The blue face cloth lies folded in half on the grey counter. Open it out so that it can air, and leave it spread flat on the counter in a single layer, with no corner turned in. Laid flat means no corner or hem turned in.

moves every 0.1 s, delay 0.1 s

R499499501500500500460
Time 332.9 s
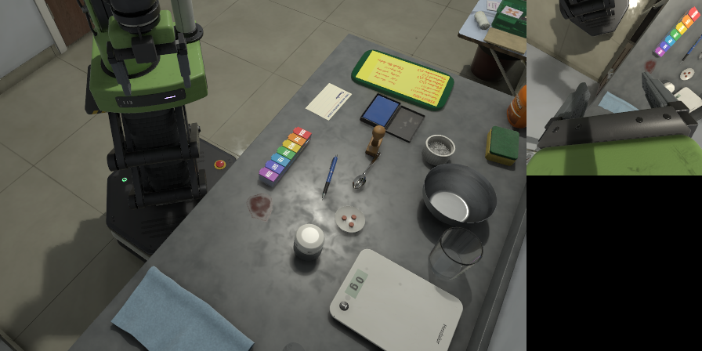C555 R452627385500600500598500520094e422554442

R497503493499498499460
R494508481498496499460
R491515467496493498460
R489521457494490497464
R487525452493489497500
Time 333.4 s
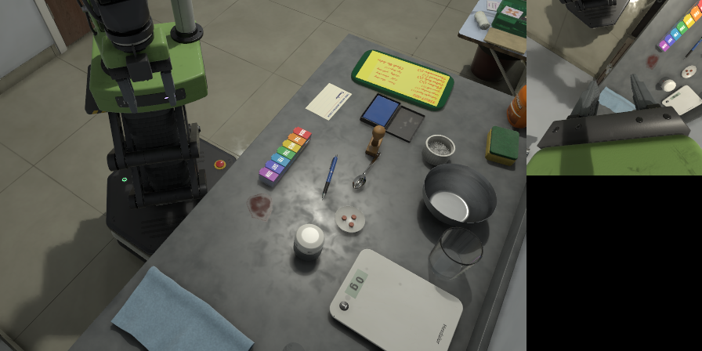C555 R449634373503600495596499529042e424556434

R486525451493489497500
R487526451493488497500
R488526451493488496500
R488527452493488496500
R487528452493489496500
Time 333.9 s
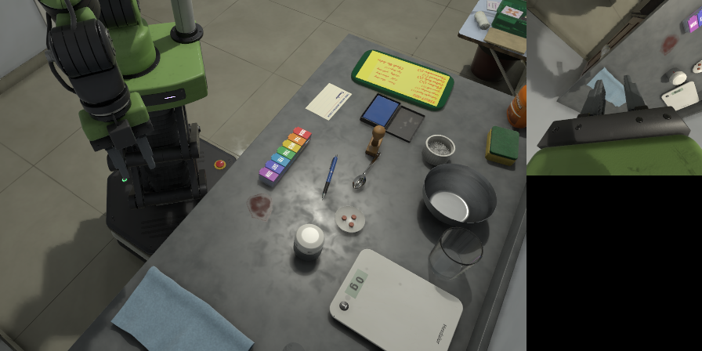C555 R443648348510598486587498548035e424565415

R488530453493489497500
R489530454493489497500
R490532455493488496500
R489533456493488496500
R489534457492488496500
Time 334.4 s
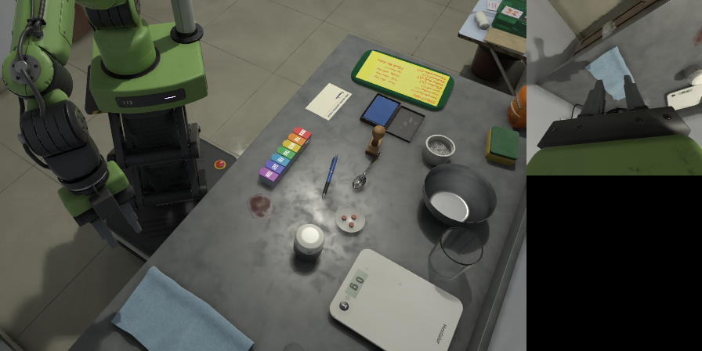C555 R438665324519596479576499566035e419583395

R490535458492489496500
R491537459493489497500
R492539461493488497500
R493536468493490497500
R494529477495492497500
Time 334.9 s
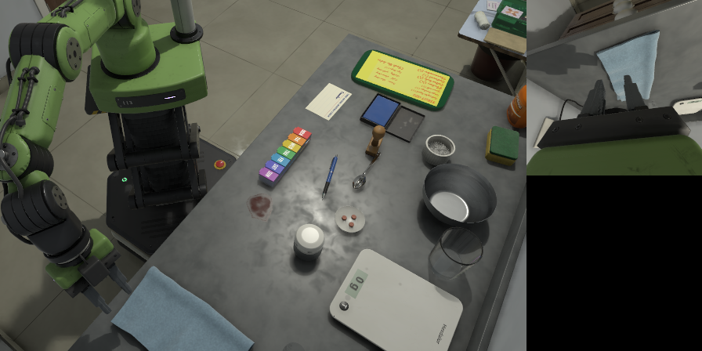C555 R433684303529592473561504579035e410613381

R497516486496496498500
R498506494
hold
hold
hold
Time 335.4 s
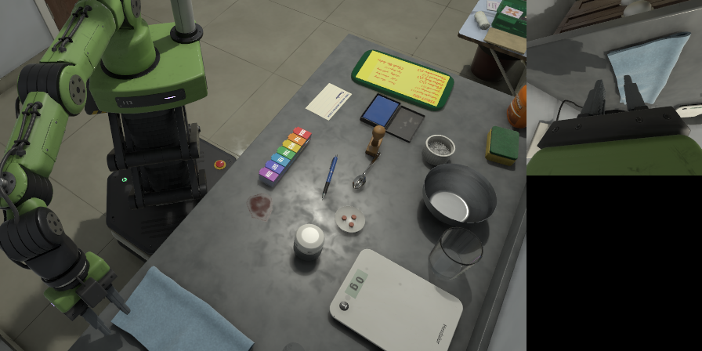C555 R433689299532590471558505581035e409623379

hold
R500498502
R499497503
hold
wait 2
R500508501
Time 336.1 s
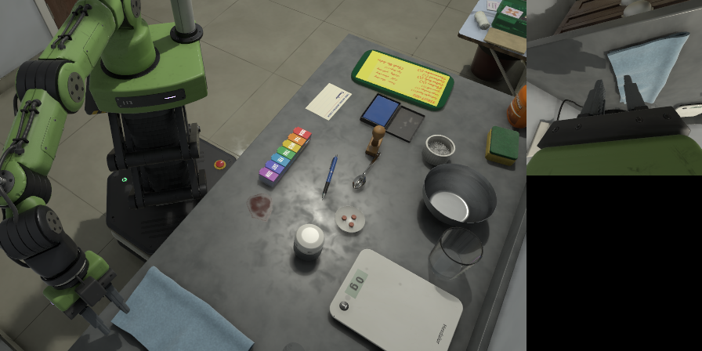C555 R432689300532590471558505581035e408621379

R499516500
R499521500
R499519500
R500516501
R500513501
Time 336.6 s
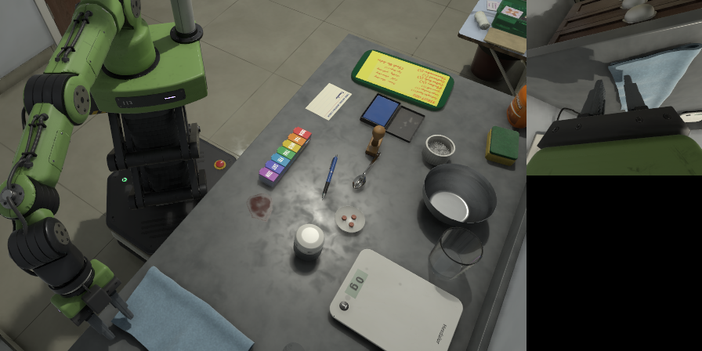C555 R432698299532590471558505581035e409630378

R500507501
hold
hold
R500500501
R500501501
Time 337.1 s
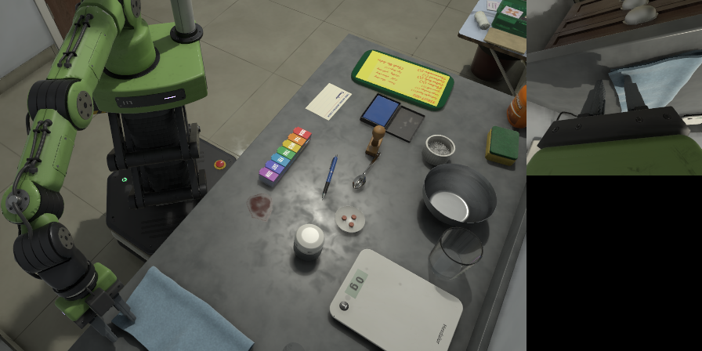C555 R432700299532590471558505581035e409632378

R500501501
hold
hold
R499500502500499500471
hold
R500500501500500500500
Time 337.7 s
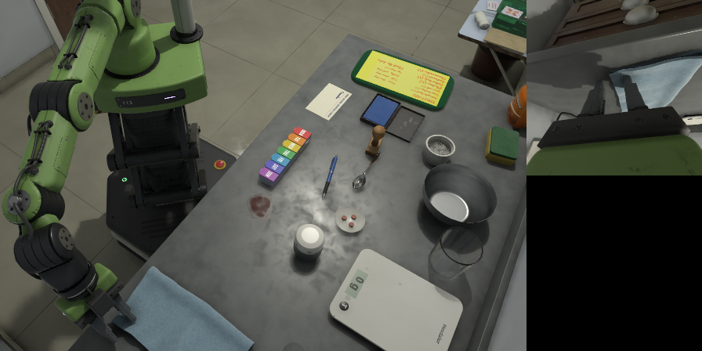C555 R432701299532590472558505582035e409633378

hold
hold
hold
hold
hold
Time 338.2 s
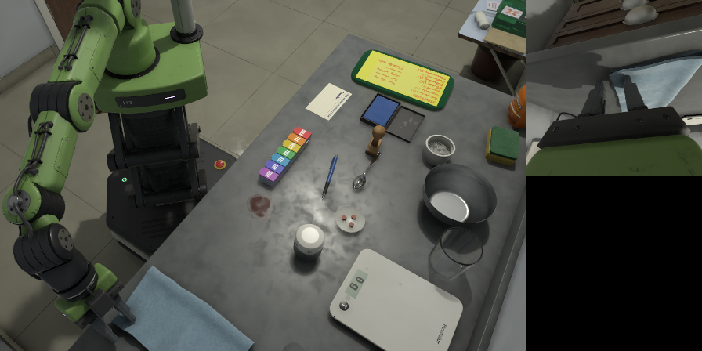C555 R433701299532590472558505581020e409633378

hold
hold
R499499502500500500497
hold
hold
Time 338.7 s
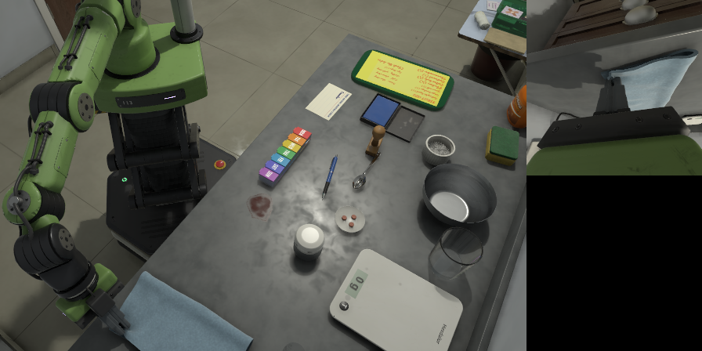C555 R432701299532590472558505581003e409633378

hold
R503487505498500502500
R507473510496500503508
R512460518494500504500
R516457526493500505500
R521459533493500506500
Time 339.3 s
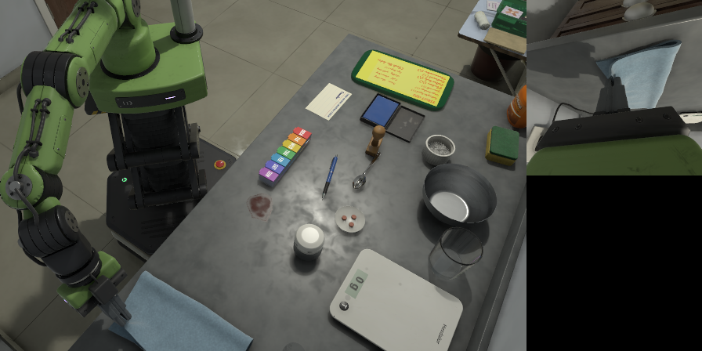C555 R436690304528590465558513581004e417605383

R524466538494500506500
R527476542494500505500
R529485544494500505500
R530496546494500506500e538473534
R530505546493500506500
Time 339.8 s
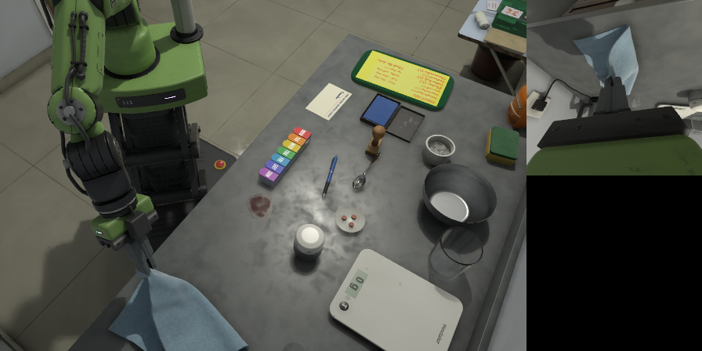C555 R450676324520586454556528578004e436581401

R530516544493500506500
R527524540493500506500
R524533535493500506500
R519538529493500505500
R513536520494500504500
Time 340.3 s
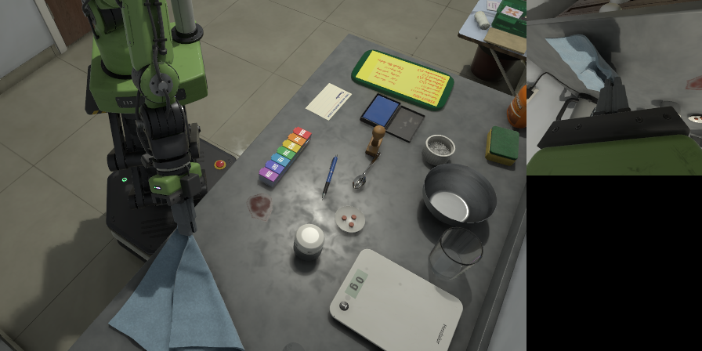C555 R464688344512581443552544573004e456585409

R507527512495500503500
R502514506497500502500
R500504503
hold
R499499501
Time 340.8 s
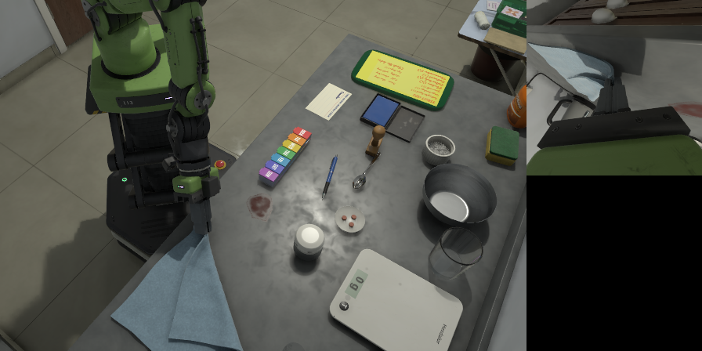C555 R467698349509578438550550571004e463592410

hold
hold
R499499500
hold
hold
hold
R499499500500500500531
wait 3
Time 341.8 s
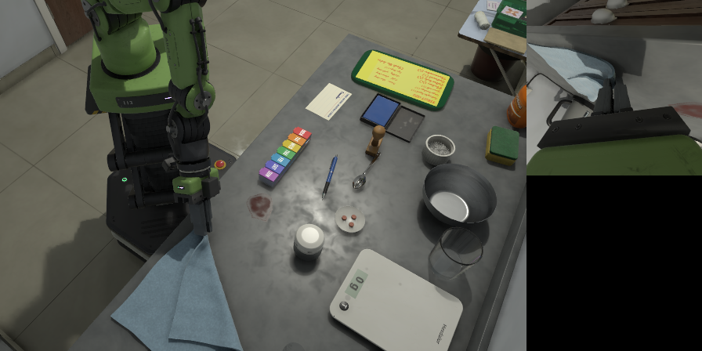C555 R467698348508579439550550571022e463592410

hold
hold
R499492499500501500500
R499480496500502499500
R497473485502504496500
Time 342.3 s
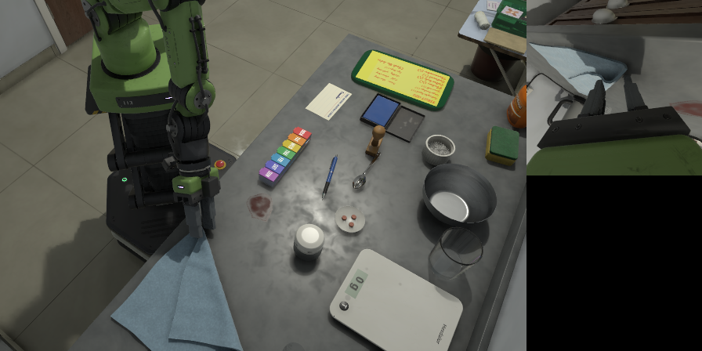C555 R467695348508578439551550570035e462589411

R494473471504509492500
R491478459506512489500
R490485454506513488500
R489491453506514488500
R490495453506514488500
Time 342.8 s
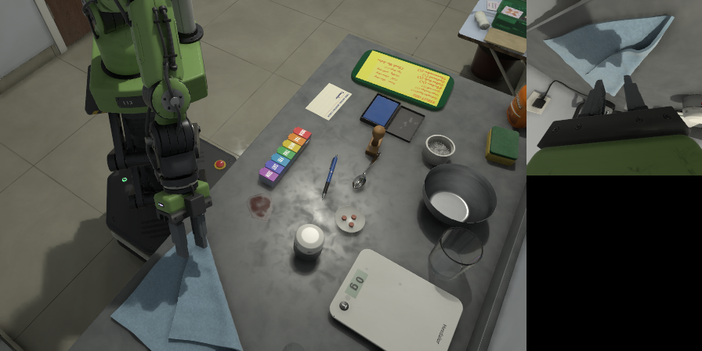C555 R463686327510582444572532561035e449588402

R490497453506513488500
R489500452506513488500
R489504452506514488500
R490508452506514488500
R492511460505512489500
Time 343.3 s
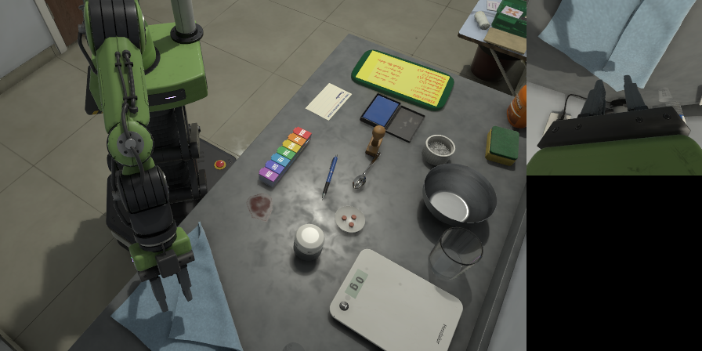C555 R459687302515586452590509543035e437606387

R493513472503509491500
R496510484501506494500
R498505494
hold
R500499501500500500500
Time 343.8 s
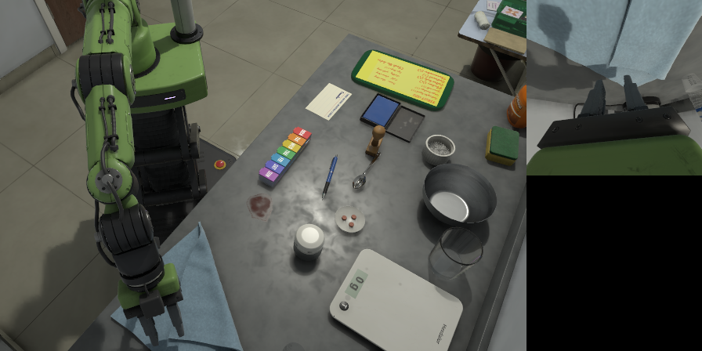C555 R457692294517586453594500535035e432620381

hold
R499499501
hold
R499504502
R499515504
R499521505
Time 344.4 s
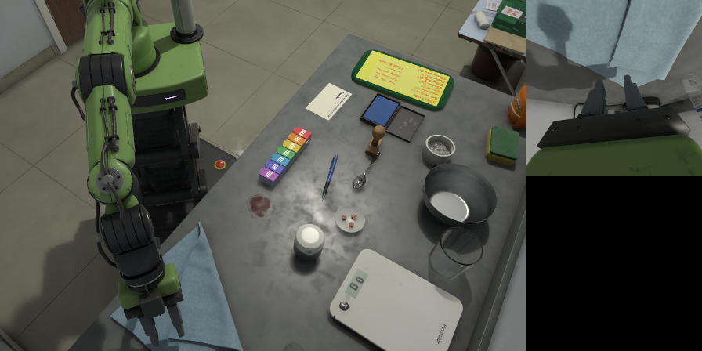C555 R457693294517587453594500535035e432621381

R499518504
R499511502
hold
hold
hold
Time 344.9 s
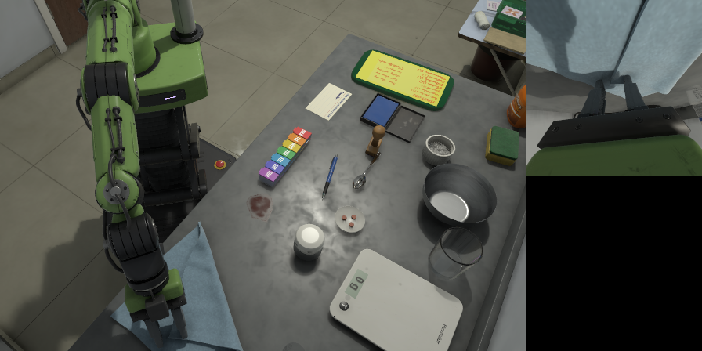C555 R457700295517587453594500535035e432624381

R499499501500500500490
R499499501500500500490
R499499501500500500490
hold
R499499501500500500490
R499499501500500500490
R499499501500500500490
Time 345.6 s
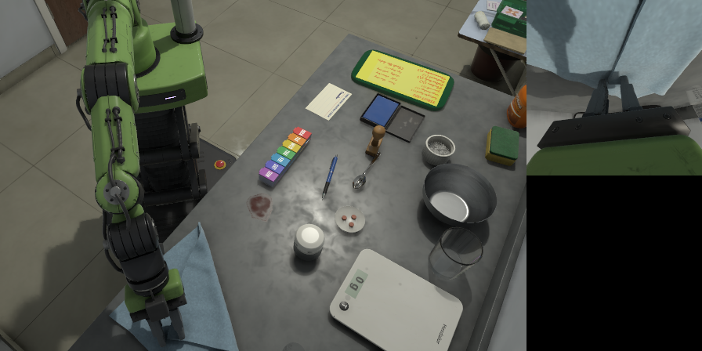C555 R457700295517587453594500535025e432625381

R499499501500500500490
R499499501500500500491
R499499501500500500492
hold
hold
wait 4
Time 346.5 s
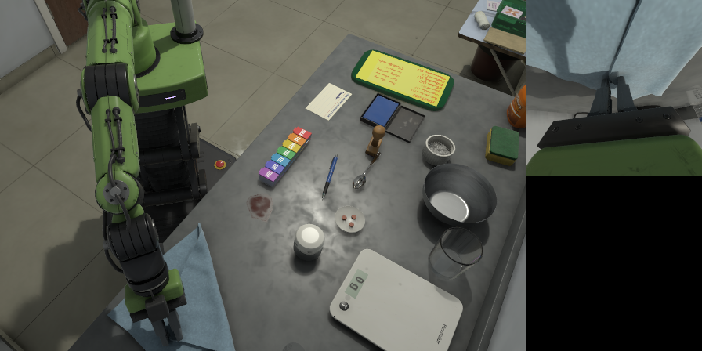C555 R457700295517587453594500535007e432625381

R499498501499500500497
hold
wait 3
R499499501500500500509
hold
hold
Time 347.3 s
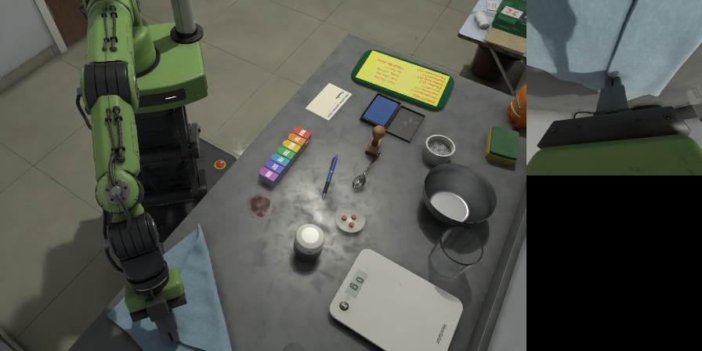C555 R457700295517586453594500535003e432624381

hold
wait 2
R503487503
R508475505
R517463508
R525460511
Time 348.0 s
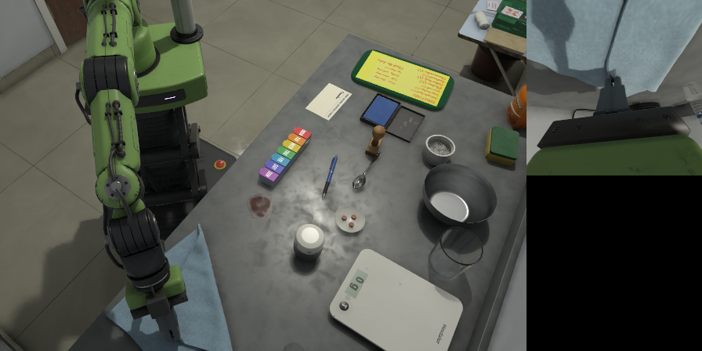C555 R459694296517586453594500535003e435617383

R533461513
R537468515
R542476517
R545483518
R547494518
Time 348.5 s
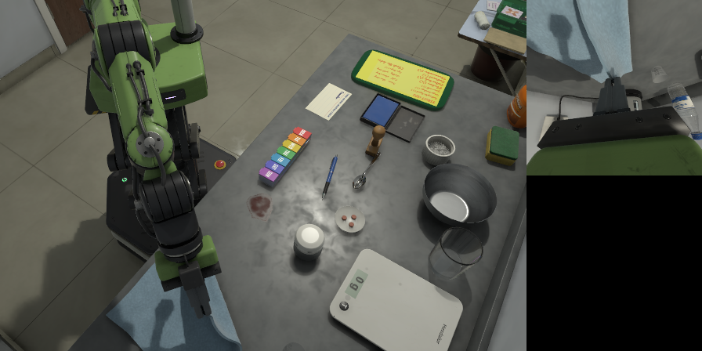C555 R478678303517587453594500535003e446608389

R547502518
R545513518
R541521516
R535531514
R530536512
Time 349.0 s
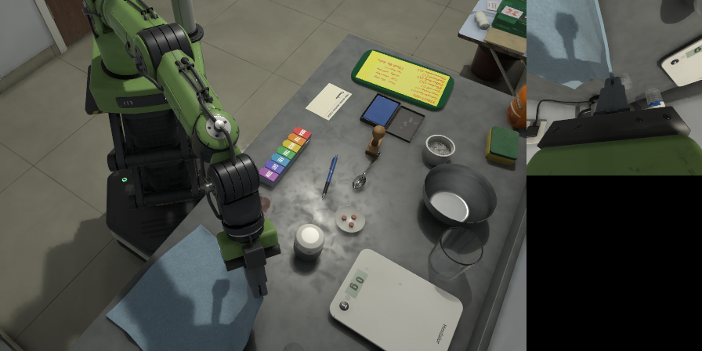C555 R502684311517587453594500535003e459621394

R520532508
R511525506
R503513503e499532499
R500504502e498519499
hold
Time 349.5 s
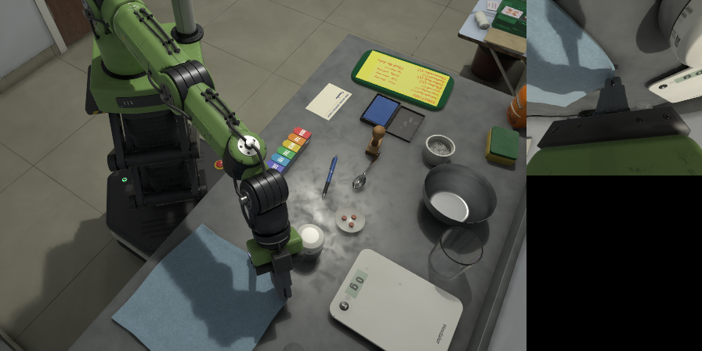C555 R510697314517587453594500534003e462639395

hold
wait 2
R498498502500500500540
R499498502500500500540
R499498502500500499540
R498498501500500499540
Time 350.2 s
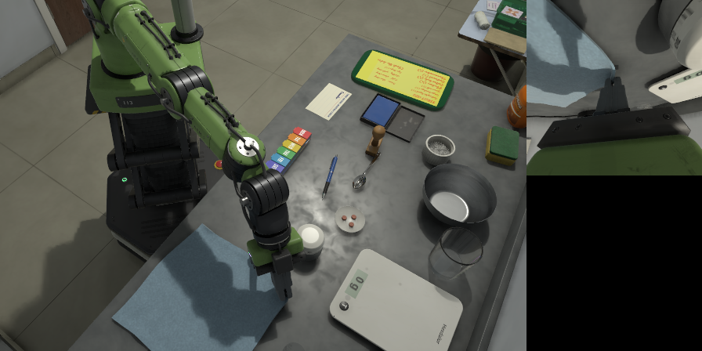C555 R510698314517587453594500535003e462639395

R498498501500500500540
R498498502500500500529
hold
hold
R499492502e501488499
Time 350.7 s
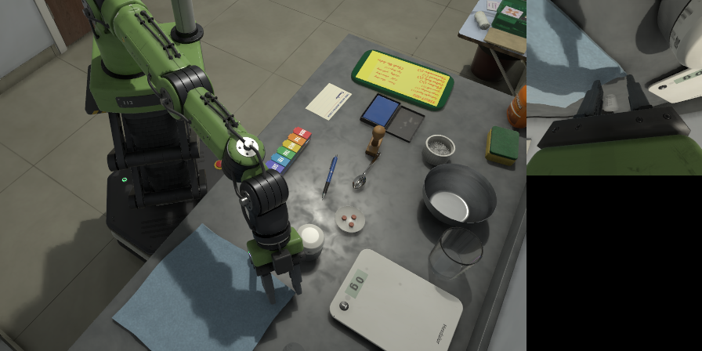C555 R510697314517587453594500535047e462639395

R500480503
R499466505
R497456509
R493451514
R488451519
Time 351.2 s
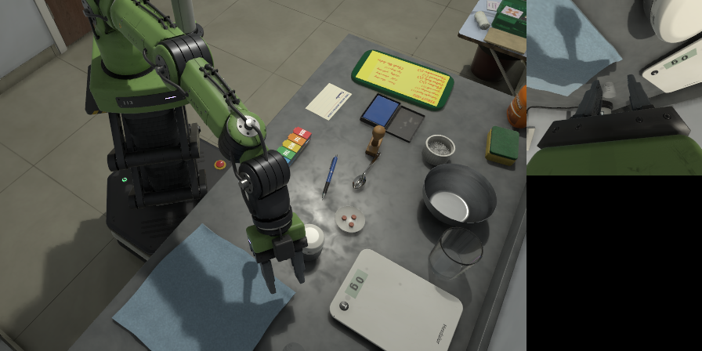C555 R509681317518586453594500535046e463615397

R483457524
R479462528
R478470527
R480478523
R486488516
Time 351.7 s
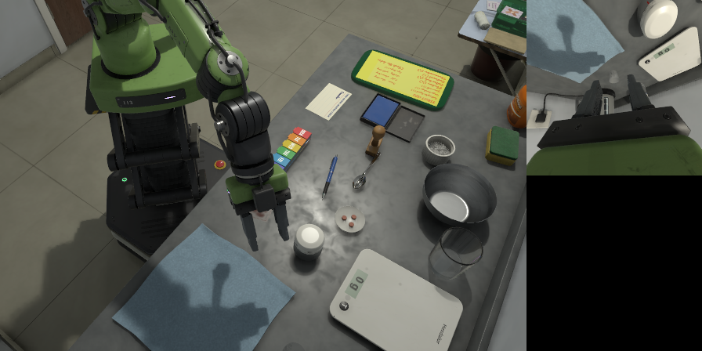C555 R500663329518586453594499535046e457587408

hold
hold
hold
hold
R498498501
